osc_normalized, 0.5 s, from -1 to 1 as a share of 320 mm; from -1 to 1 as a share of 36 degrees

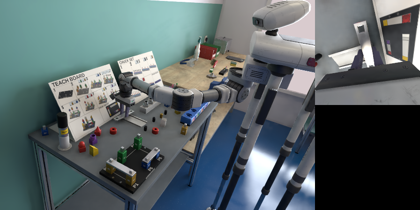R 809 164 911, 0 0 -100, 97 -24 0, 27. Base. Camera 304 1162 1579, 26 -85 -47, -93 -35 12

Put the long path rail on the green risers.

[-0.078, 0.118, 0.299, 0.002, -0.004, 0.020, 1.00, 0.000, 0.000, 0.000]
